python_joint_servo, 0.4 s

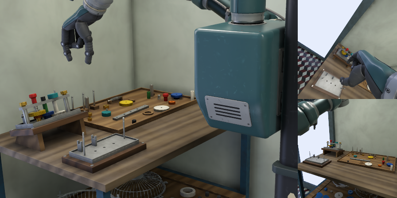R joints 116 13 -87 104 -100 93 -89, 470 115 282, 0 0 -100, 100 0 0, 35, tips 15 12 124, 15 80 125, 6 44 74, -10 40 66, -21 39 60. Torso joints 629. Camera -471 956 518, 62 -74 -27, -77 -64 -3
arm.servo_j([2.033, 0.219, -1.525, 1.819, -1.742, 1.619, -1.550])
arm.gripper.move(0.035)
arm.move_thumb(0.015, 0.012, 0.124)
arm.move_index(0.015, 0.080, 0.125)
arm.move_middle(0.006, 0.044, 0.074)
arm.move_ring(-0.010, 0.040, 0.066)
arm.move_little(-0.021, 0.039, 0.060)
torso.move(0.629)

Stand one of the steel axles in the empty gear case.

arm.servo_j([1.965, 0.363, -1.579, 1.795, -1.822, 1.529, -1.703])
arm.gripper.move(0.016)
arm.move_thumb(0.015, 0.026, 0.124)
arm.move_index(0.015, 0.068, 0.125)
arm.move_little(-0.021, 0.039, 0.059)
